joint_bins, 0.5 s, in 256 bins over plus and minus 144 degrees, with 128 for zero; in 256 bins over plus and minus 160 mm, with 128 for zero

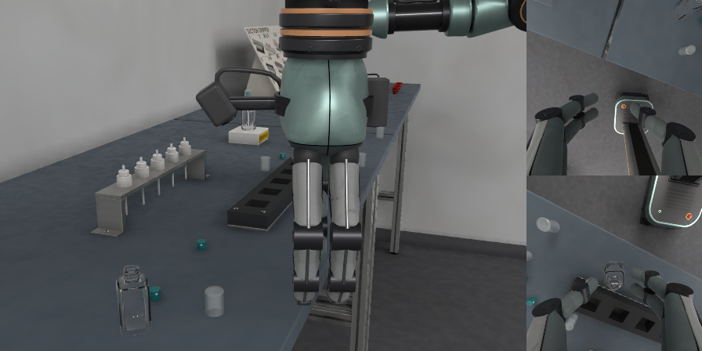R joints 8 27 78 27 -87 -107, 451 -428 918, 0 0 -100, -20 98 0, 44, tips 0 -32 145, 12 30 147, -12 30 147. L joints 24 0 78 0 -102 90, 543 238 991, 0 0 -100, 0 -100 0, 44, tips 0 31 146, 12 -30 147, -12 -30 147. Torso joints 925. Base. Camera 577 606 1164, 2 -96 -28, -100 -2 0

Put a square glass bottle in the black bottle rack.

128 127 126 127 130 127 90 128 128 128 128 128 128 128 128 128 128 128 128 128 128 128 90 128 128 128 128 128 128 128 128 128 128 128 128 128
